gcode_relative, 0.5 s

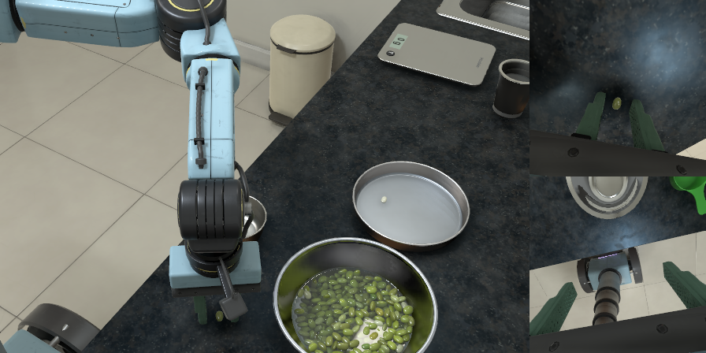R 399 -159 1150, 0 0 -100, 0 -100 0, 110. L 484 171 873, 0 0 -100, -81 -59 0, 32. Camera 776 -208 1595, -36 62 -70, 86 51 1

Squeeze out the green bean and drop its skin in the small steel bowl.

T2 G91 G1 X-0.1 Y0.1 Z-0.4 A0.0 B0.0 C0.0 S7.1
